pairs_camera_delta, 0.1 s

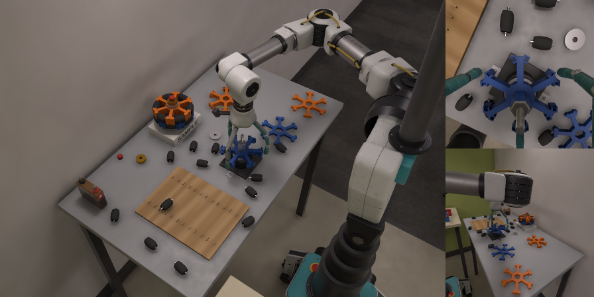R 62 6 1402, 0 65 76, 57 -62 54, 148, tips 0 -80 199, 69 40 200, -70 41 200. Base. Camera 1931, 0 -65 -76

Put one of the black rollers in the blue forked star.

position x=+0 y=-5 z=-5 grip=-1 thumb thumb_x=+0 thumb_y=+0 thumb_z=+0 index index_x=+0 index_y=+0 index_z=+0 middle middle_x=+0 middle_y=+0 middle_z=+0
